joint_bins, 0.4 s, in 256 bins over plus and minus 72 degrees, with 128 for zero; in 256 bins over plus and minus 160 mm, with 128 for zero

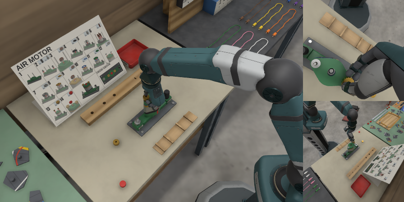R joints 35 29 87 63 -162, 506 -340 171, 37 -48 -80, -48 64 -61, 13, tips 15 33 124, 21 61 126, 4 62 125. Torso joints 630. Base. Camera 514 238 964, -2 -58 -82, -100 3 0

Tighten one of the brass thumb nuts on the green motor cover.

125 137 113 134 210 26 128 130 127 128 126 128 128 127 128 128 128 128 128
